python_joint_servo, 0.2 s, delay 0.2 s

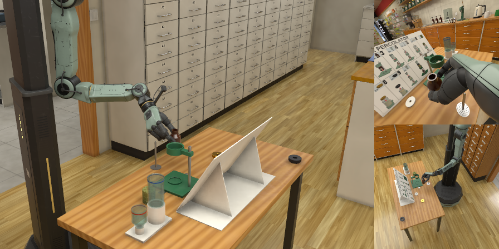R joints 42 -11 106 -47 -60 121, 340 -417 156, 51 -52 -69, -71 -70 0, 25, tips 19 26 149, 20 87 150, 8 54 76, -14 52 68. Torso joints 780. Base. Camera -514 -1782 884, 52 77 -38, 83 -55 2
arm.servo_j([0.740, -0.197, 1.855, -0.816, -1.052, 2.105])
arm.gripper.move(0.025)
arm.move_thumb(0.019, 0.026, 0.149)
arm.move_index(0.020, 0.087, 0.150)
arm.move_middle(0.008, 0.054, 0.076)
arm.move_ring(-0.014, 0.052, 0.068)
torso.move(0.780)
base.move(0.000, 0.000, 0.000)

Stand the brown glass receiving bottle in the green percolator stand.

arm.servo_j([0.963, -0.180, 1.679, -0.813, -0.817, 2.091])
arm.gripper.move(0.010)
arm.move_thumb(0.021, 0.038, 0.147)
arm.move_index(0.022, 0.075, 0.148)
